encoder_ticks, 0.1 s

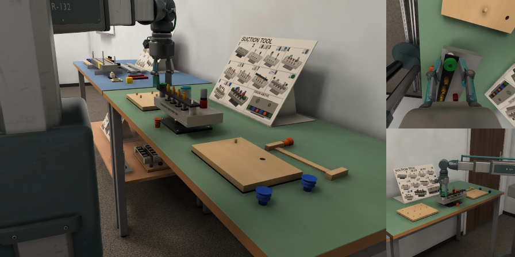R joints 43 92 96 96 0 -92 -63, 526 -444 920, 0 0 -100, 35 -94 0, 37. Torso joints 638. Base. Camera -490 -168 1109, 89 -34 -32, -35 -94 2
2538,3091,96,96,2050,1006,1328,37,638,0,0,2048

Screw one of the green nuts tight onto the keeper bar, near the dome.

2538,3091,96,96,2050,1005,942,17,638,0,0,2048
